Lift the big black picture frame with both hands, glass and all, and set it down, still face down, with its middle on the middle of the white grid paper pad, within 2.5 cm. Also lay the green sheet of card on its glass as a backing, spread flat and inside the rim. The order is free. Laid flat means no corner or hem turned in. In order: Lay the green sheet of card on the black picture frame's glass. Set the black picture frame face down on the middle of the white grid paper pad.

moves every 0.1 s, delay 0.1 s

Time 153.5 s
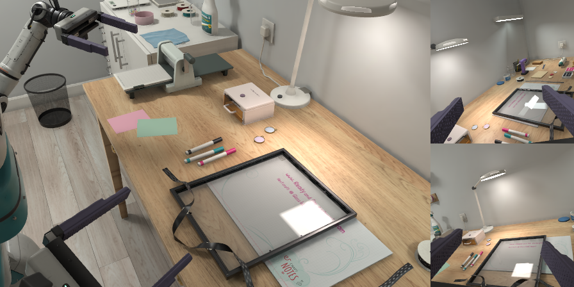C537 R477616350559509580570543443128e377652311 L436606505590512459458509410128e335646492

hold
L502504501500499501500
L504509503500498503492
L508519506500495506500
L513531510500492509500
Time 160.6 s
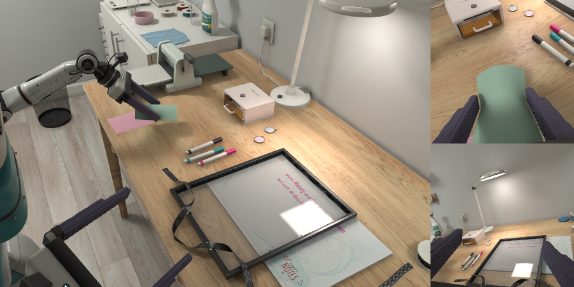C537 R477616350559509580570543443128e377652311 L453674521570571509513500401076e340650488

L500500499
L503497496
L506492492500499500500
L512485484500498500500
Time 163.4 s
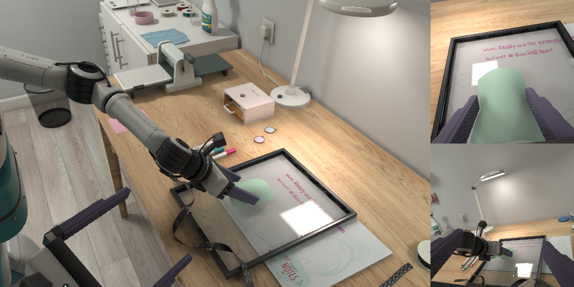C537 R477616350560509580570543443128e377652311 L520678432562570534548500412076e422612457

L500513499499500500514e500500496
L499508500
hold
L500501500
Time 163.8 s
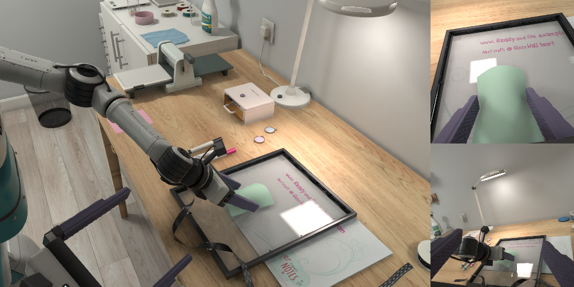C537 R477616350559509580570543443128e377652311 L520683432562570534548500412076e422612454

hold
hold
L500500500500500500514
hold
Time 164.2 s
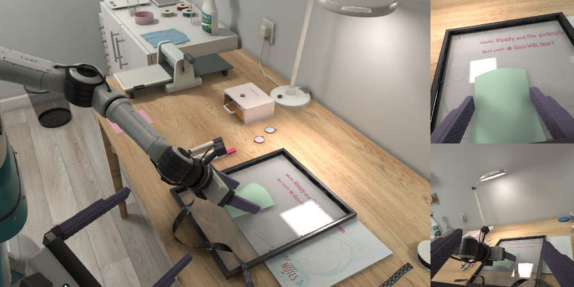C537 R477616350559509580570543443128e377652311 L520683432562571534548500412101e422612454

L500501500500500500515
hold
L500501500
hold
hold
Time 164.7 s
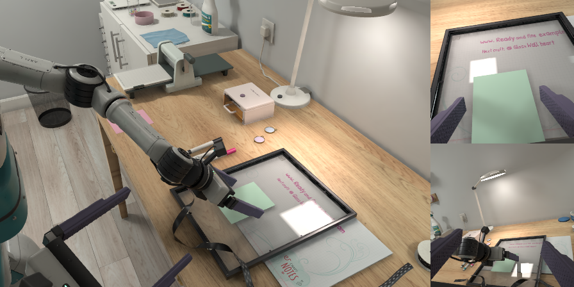C537 R477616350559509580570543443128e377652311 L520683432562571534548500412120e422613454

R505504502499500500491 L500499500
R512509505497501501464 L500497500
R523517508495501502500 L500493500
R532524512494502502460 L500490500
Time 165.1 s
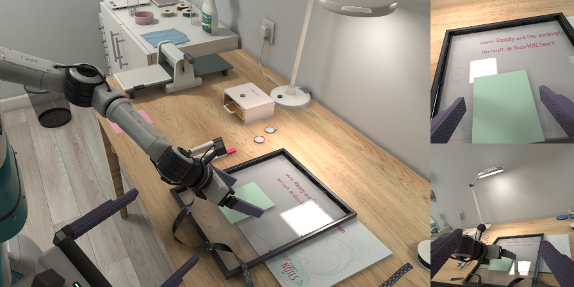C537 R481619352560512579569542441118e378653311 L520683432562571534548500412120e422612454

R538528514493503502460 L500487501
R541530516491503503460 L499485503500500500492
R541531518490503503474 L497484508
R541530521490503503500 L495485513500500500476
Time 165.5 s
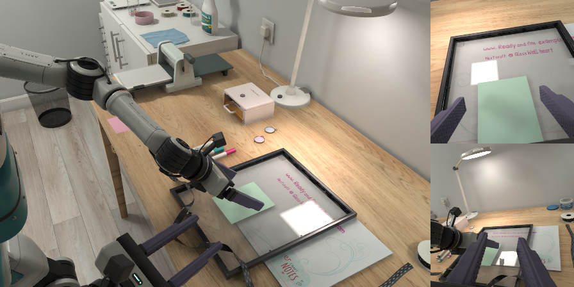C537 R498631359562523575566537435042e391655307 L519676432563570533548499412120e423610457

R539529524490504503500e539506506 L494491519
R538528526490504504500e539506512 L493497522500500501484
R537527528489504504500e541504515 L492500524
R536527530488504504500e541503518 L492500524500500500486
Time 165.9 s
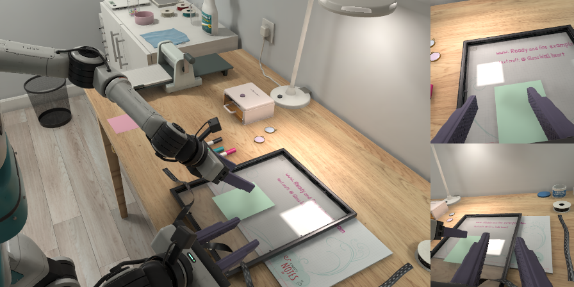C537 R515644370563537568561530427042e407657309 L516673441562571534548500412081e421607467

R534527531487504504500e541502523 L492501524
R533527531486504504500e541499528 L492500524500500500486
R531527530484505505500 L492500523
R528527527484505505500 L493500522500500500489
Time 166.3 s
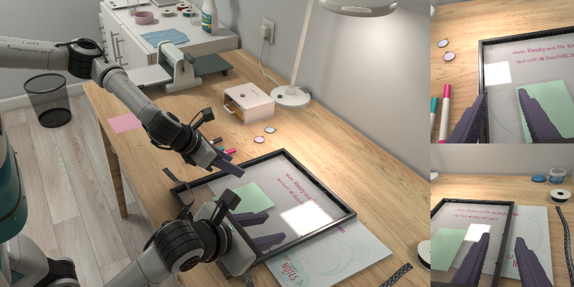C537 R531656383564554555555517418042e426658319 L513673452562571533547499412053e418606477

R525526523485505505500 L494502520
R523526520487504505500e530489523 L494503516
R521527516491503503500e526487508 L496506510
R520528512495502501500e521488496 L498508505
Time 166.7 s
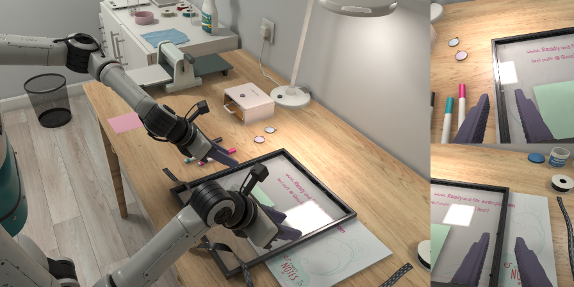C537 R542668393562569537549503413042e441654331 L510674460563571533547499412042e414606485

R515523508497501501500e516490493 L499507502
R510515505e512492494 L500505501
R505507503e506495496
hold
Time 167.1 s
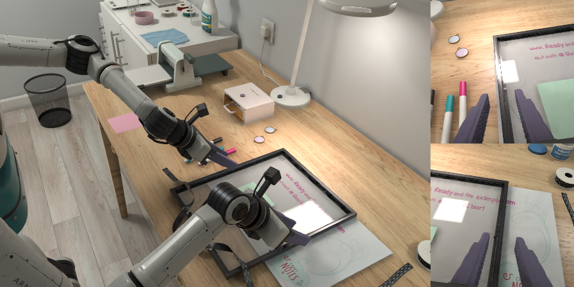C537 R548677396562571533547500412042e448649329 L510677461562571533547499412042e413607485

hold
hold
R499504500 L500504500
R499508501 L500509501
R498511502 L499512502
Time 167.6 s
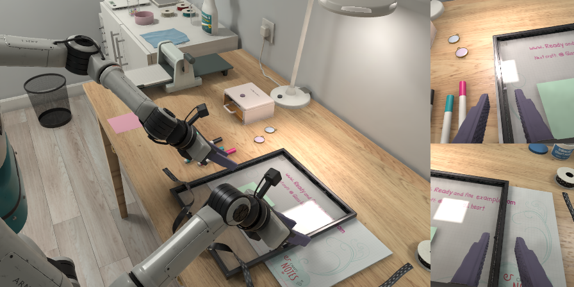C537 R548677396562571534548500412042e449649329 L510677461562571533547500412042e413608485

R499512501 L499512501501500501500
R499511500 L500510500
R500508500 L500508499500500500500
L500504500
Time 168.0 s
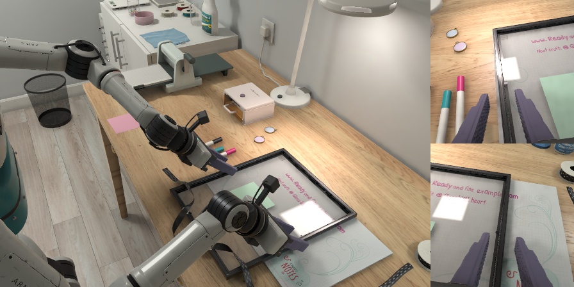C537 R547682397562571534548500412042e447650329 L510682461562571534548501412042e413610483

R500501500
hold
R500500500500500500460 L500500500500500500460
R500500500500500500460 L500500500500500500460
R500500500500500500460 L500500500500500500460
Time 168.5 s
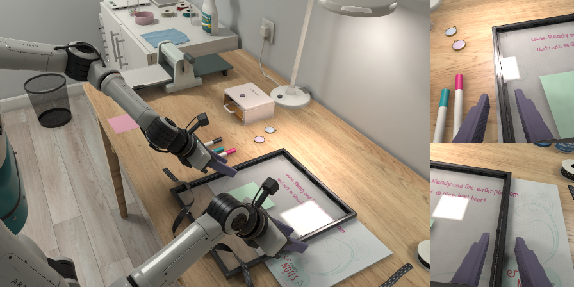C537 R547683397562571534548500412042e447650329 L510683461562571534548500412042e413611483

hold
R500500500500500500479 L500500500500500500468
hold
hold
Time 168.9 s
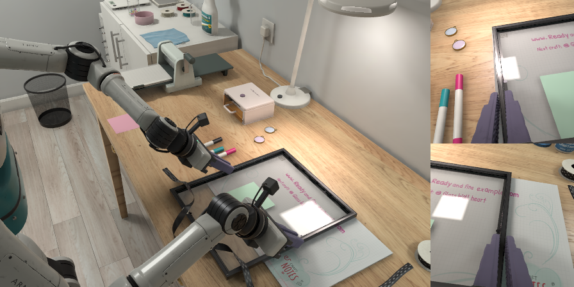C537 R547683397562571534548500412011e447650329 L510683461562571534548500412010e413611483

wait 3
R500498500 L500498500
R500496500 L500497500
R500492500 L500493500
R501488500 L500488500e502491503
R502483500 L501483500
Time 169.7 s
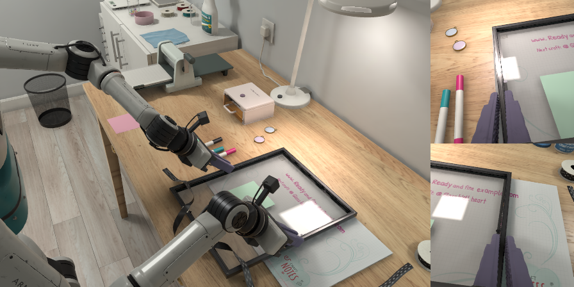C537 R547682397562571533548500412011e447650329 L509682461562571534548500412010e413610484

R502479499 L503480499
R504477498 L505477498
R506477498e512490496 L506477497
R510479497e515487492 L509480496
